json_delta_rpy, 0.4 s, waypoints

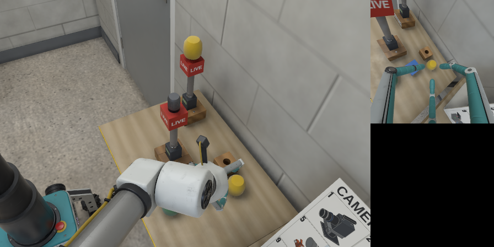R 579 -358 191, 55 32 -77, 54 -84 4, 46, tips 0 -30 199, 26 15 199, -25 15 199. Camera 305 -649 864, 30 56 -77, 90 -43 3

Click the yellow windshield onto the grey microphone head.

{"arm": {"position": {"x": 70.8, "y": -17.2, "z": -92.1}, "rotation": {"roll": 6.4, "pitch": -6.1, "yaw": 0.9}, "index": {"index_x": -0.2, "index_y": 0.1, "index_z": -0.1}}}
